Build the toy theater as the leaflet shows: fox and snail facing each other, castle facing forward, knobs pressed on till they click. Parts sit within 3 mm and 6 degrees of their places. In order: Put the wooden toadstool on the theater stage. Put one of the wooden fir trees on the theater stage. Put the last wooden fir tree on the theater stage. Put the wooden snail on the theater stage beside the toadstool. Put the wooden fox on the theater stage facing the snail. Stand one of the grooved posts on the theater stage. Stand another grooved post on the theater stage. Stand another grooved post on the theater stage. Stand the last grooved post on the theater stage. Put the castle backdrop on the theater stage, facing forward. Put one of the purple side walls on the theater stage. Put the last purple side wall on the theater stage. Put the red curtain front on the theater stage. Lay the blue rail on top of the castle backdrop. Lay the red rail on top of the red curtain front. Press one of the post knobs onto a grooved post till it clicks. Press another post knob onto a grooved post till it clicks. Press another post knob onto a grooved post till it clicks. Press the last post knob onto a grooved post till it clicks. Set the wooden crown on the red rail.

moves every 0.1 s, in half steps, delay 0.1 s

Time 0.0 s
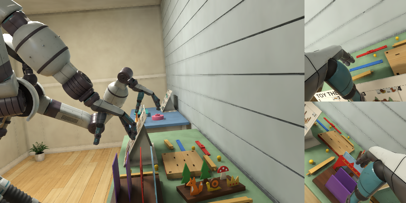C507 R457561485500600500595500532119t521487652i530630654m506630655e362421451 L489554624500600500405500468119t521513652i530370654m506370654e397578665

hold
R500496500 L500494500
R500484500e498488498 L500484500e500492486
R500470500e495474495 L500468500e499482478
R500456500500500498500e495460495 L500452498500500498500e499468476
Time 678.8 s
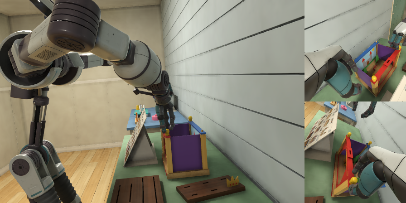C507 R510564524500600500539500592034t521531653i530585654m506585655e454466406 L511539610488596473409500541038t521471653i530413654m506413655e414463714

R500512500
R500510500
R500512500
R500512500
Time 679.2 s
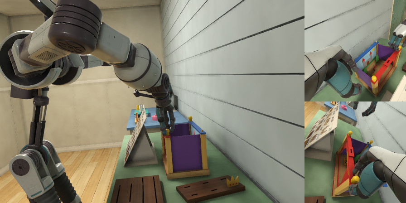C507 R511566524500600500539500592034t521531653i530585654m506585655e454467406 L511539610488596473409500541038t521471653i530413654m506413655e414463714

R500510500
R500506500
hold
R500502498
hold
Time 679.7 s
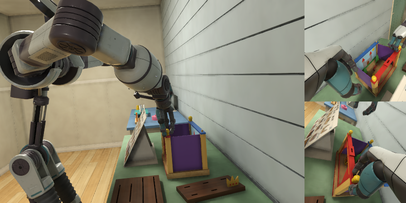C507 R511568524500600500539500592034t521531653i530585654m506585655e454468407 L511539610488596473409500541038t521471653i530413654m506413655e414463714

hold
hold
Rt500504500i500498500m500496500
Rt500506500i500496500m500495500
Rm500494500
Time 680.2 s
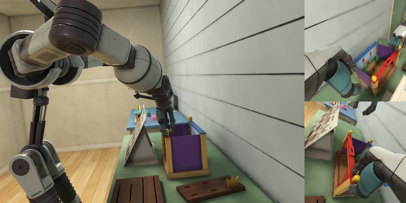C507 R511568524500600500539500592031t522533653i530585654m506583655e454468407 L510539610488596473409500541038t521471653i530413654m506413655e414463714

Rt500504500i500496500m500494500
Rt500504500i500496500m500494500
Ri500496500m500494500
Rt500504500i500495500m500494500
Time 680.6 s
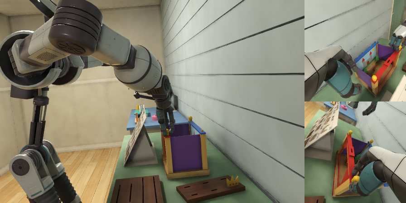C507 R511568524500600500539500592020t522538653i530580655m506576655e454468406 L510539610488596473409500541038t521471653i530413654m506413655e414463714

Rt500499500i500495500m500494500
Ri500495500m500493499
Ri500495500m500493499
Ri500494500m500494499
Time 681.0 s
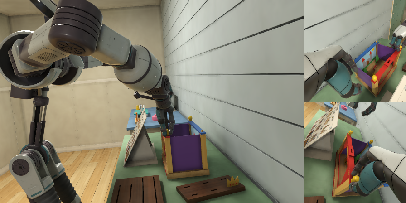C507 R511568524500600500539499592015t522537654i530576655m505570655e454468406 L510539610488596473409500541038t521471653i530413654m506413655e414463714

Ri500494500m500498500
Ri500493499m500500499
Ri500493499
Rt500504499i500497499m500498499
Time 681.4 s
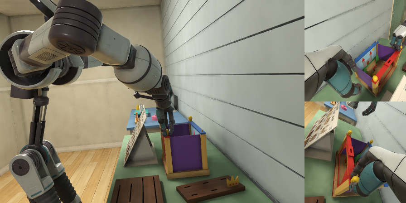C507 R511568524500600500539499592012t522536654i530570655m505567655e454468406 L510539610488596473409500541038t521471653i530413654m506413655e414463714

Rt500509498i500496498m501496499
hold
hold
hold
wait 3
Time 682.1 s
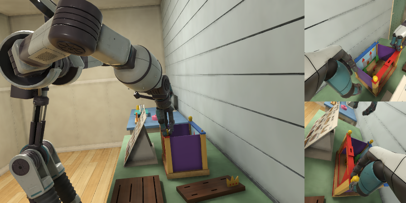C507 R511568524500600500539500592010t522538653i530570655m506565654e454468406 L510539610488596473409500541038t521471653i530413654m506413655e414463714

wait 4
R500502500
R502500502
hold
hold
R500498500
hold
R500496500
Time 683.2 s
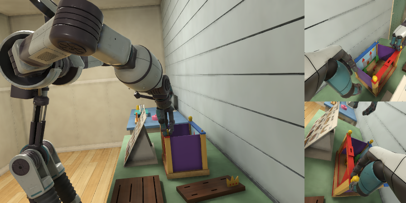C507 R511568524500600500539500592010t522538653i530570655m506565654e455468407 L511539610488596473409500541038t521471653i530413654m506413655e414463714

hold
hold
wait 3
R502500500
hold
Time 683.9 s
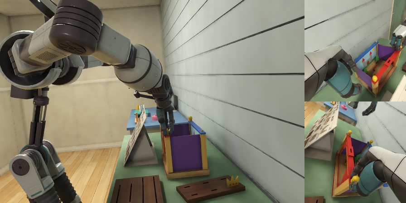C507 R511567524500600500539500592010t522538653i530570655m506565654e454468407 L511539610488596473409500541038t521471653i530413654m506413655e414463714

Rt501507499m500497499
R502500500
hold
hold
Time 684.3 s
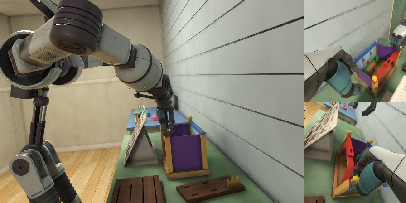C507 R511567524500600500539500592010t522538654i530570655m506565654e455468407 L511539610488596473409500541038t521471653i530413654m506413655e414463714

hold
Rt500503499i500498499m500499499
Rt500500499i500499500m500499500
Rt500499500i500501500m500501500
Rm500501500
Rt500499500i500502500m500502500
Rt500499500m500502500
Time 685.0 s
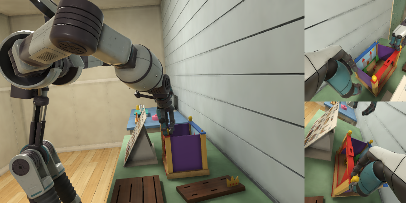C507 R511567524500600500539500592013t522536654i531572655m506566655e455468407 L511539610488596473409500541038t521471653i530413654m506413655e414463714

Rt500495500i500505500m500506500
Rt500492500i499510500m500513500
Rt500492500i499512500m500516500
Rt499492500i500511500m500516500
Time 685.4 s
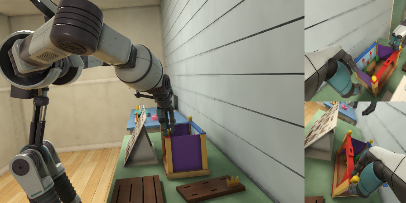C507 R511567524500600500539500592027t522530654i530579655m506576655e455468407 L511539610488596473409500541038t521471653i530413654m506413655e414463714

Ri500508500
hold
Rt500500499m500502500
Rt500502500
hold
